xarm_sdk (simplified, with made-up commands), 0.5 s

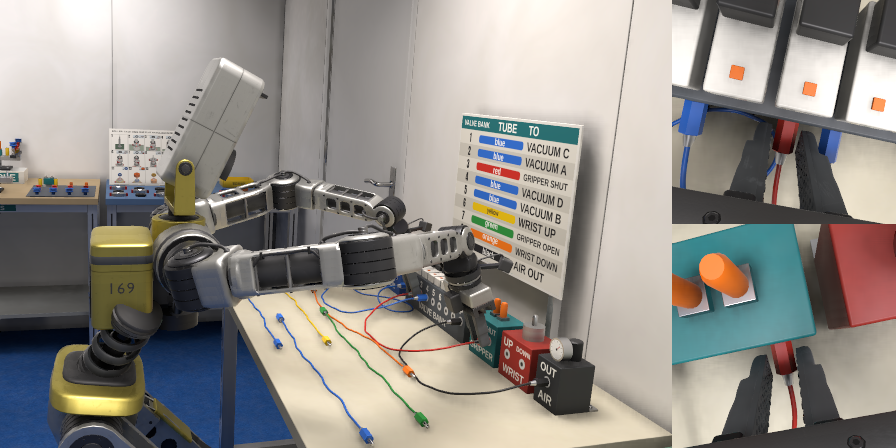R 606 -221 57, 36 0 -93, 0 -100 0, 21. L 608 102 56, 38 0 -93, -1 -100 0, 21. Base. Camera -87 -1348 521, 31 93 -19, 95 -31 6
right.set_servo_cartesian([605.8, -221.0, 57.1, -180.0, -21.3, 0.2])
right.set_gripper_position(159)
left.set_servo_cartesian([608.3, 101.8, 56.2, -179.7, -22.3, -0.4])
left.set_gripper_position(159)
base.move(0.0, 0.0, 0.0)

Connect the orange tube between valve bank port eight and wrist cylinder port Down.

right.set_servo_cartesian([586.0, -219.9, 86.8, -180.0, -21.3, -3.8])
left.set_servo_cartesian([585.9, 113.2, 84.5, -179.8, -21.7, 3.8])
base.move(0.1, 0.0, 0.0)
